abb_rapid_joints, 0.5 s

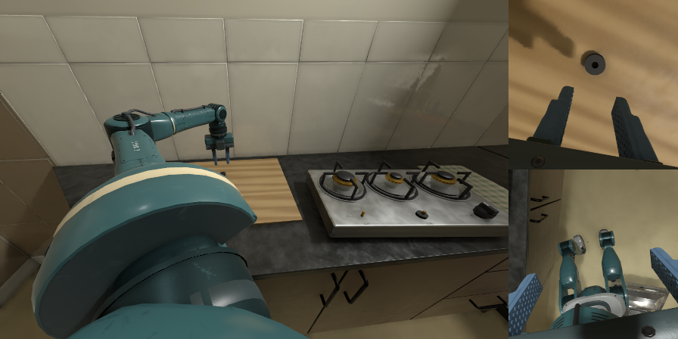R joints 141 20 -98 68 -47 116 -125, 403 -107 479, 0 0 -100, 0 -100 0, 110. L joints 74 101 -80 73 95 -86 47, 264 694 95, -1 0 -100, 96 -27 -1, 40. Torso joints 397. Base. Head 60 34. Camera 73 77 483, 41 72 -56, 87 -50 0
T_ROB_R: MoveAbsJ [141.2,19.7,-97.8,67.7,-47.0,116.1,-125.0], vmax, fine, tool0;
T_ROB_R: g_MoveTo 110.0;
T_ROB_L: MoveAbsJ [74.0,101.3,-80.2,73.2,94.5,-85.9,46.5], vmax, fine, tool0;
T_ROB_L: g_MoveTo 40.0;
Set_torso [396.9];
Set_base [0.0,0.0,0.0];
Set_head [60.2,34.3];

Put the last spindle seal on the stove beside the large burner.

T_ROB_L: MoveAbsJ [70.7,98.2,-86.7,67.4,98.7,-76.4,42.7], vmax, fine, tool0;
Set_base [0.1,0.0,0.0];
